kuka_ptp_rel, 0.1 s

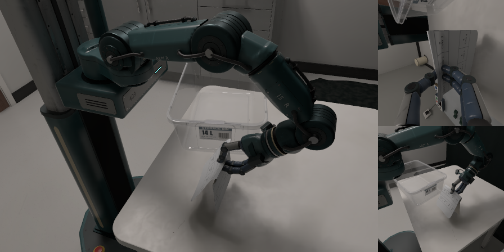R joints 26 -18 70 64 -6 95 -6, 434 -118 877, -75 1 -66, 66 -1 -75, 2, tips 0 -9 122, 10 7 123, -10 8 123. Torso joints 691. Camera 556 -565 1366, -33 71 -63, 93 37 -7

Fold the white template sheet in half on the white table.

GRIP(0.7)
